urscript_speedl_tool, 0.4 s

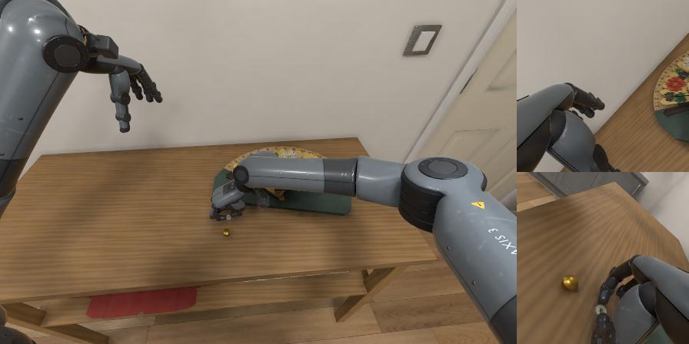R -94 589 389, 0 100 0, -100 0 -8, 3, tips 17 31 108, 25 57 109, 6 44 65, -13 41 58. L -248 245 426, 0 100 0, -14 0 -99, 96, tips 17 13 122, 29 -106 123, 6 -107 125, -18 -107 121. Base. Head 8 45. Camera 590, 0 71 70, 100 0 0

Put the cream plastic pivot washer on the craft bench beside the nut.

speedl(in_tool([0.000, 0.001, 0.005, 0.00, 0.00, 0.00]), a=5) # right
rq_move(248) # right
set_thumb([-0.004, -0.012, 0.006]) # right
set_index([0.000, 0.011, 0.005]) # right
set_middle([0.000, 0.000, 0.000]) # right
set_ring([0.000, 0.000, 0.000]) # right
speedl(in_tool([0.000, 0.000, 0.000, 0.00, 0.00, 0.00]), a=5) # left
rq_move(0) # left
set_thumb([0.000, 0.000, 0.000]) # left
set_index([0.000, 0.000, 0.000]) # left
set_middle([0.000, 0.000, 0.000]) # left
set_ring([0.000, 0.000, 0.000]) # left
set_base([0.000, 0.000, 0.000])
set_head([0.00, 0.00])
